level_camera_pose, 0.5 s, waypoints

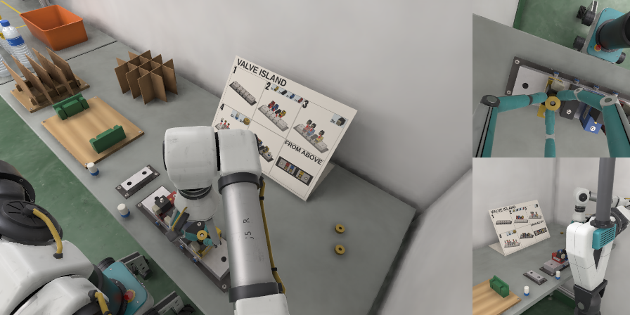R -64 588 273, -1 100 1, -61 -1 79, 19, tips 0 -14 198, 15 8 199, -16 7 199. Base. Camera 696, 2 75 66, 100 -2 0
R484647318499600501439499579019t500500500i500500500m500500500 B500500500

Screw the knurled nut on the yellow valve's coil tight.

R484647318499600501439499579028t500494501i503502501m497503500 B500499500
